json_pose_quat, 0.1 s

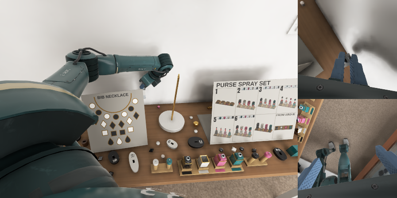R 373 -242 413, 0 0 -100, 0 -100 0, 110. L 518 479 177, -2 57 -82, 100 5 1, 12. Base. Head 42 42. Camera 91 56 625, 55 50 -67, 67 -74 0
{"right": {"position": [0.373, -0.242, 0.413], "rotation": [0.000, -1.000, 0.000, 0.000], "gripper": 0.110}, "left": {"position": [0.518, 0.479, 0.177], "rotation": [0.212, -0.656, -0.694, -0.209], "gripper": 0.012}, "base": [0.000, 0.000, 0.000], "head": [0.733, 0.733]}

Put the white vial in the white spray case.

{"left": {"position": [0.519, 0.480, 0.197], "rotation": [0.203, -0.667, -0.682, -0.222], "gripper": 0.000}, "head": [0.732, 0.733]}
